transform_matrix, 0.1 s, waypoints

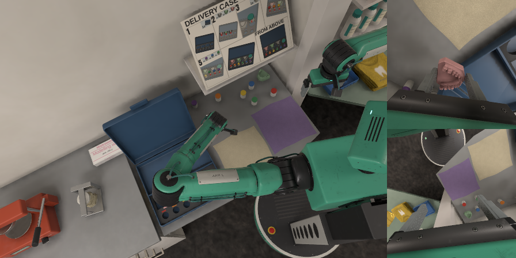R 345 45 420, 0 0 -100, 0 100 0, 110. L 373 475 109, 13 19 -97, -82 57 0, 60. Base. Camera -110 453 1365, 39 7 -92, -15 -98 -14
right matrix: -1.000 0.000 -0.003 0.345 0.000 1.000 0.000 0.045 0.003 0.000 -1.000 0.420; gripper: 0.110
left matrix: -0.554 -0.823 0.129 0.373 -0.801 0.569 0.187 0.475 -0.227 0.000 -0.974 0.109; gripper: 0.060
base: 0.000 0.000 0.000

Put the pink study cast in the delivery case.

right matrix: -1.000 0.000 -0.001 0.344 0.000 1.000 0.000 0.046 0.001 0.000 -1.000 0.420
left matrix: -0.453 -0.887 0.093 0.336 -0.868 0.462 0.182 0.527 -0.204 0.001 -0.979 0.111; gripper: 0.054
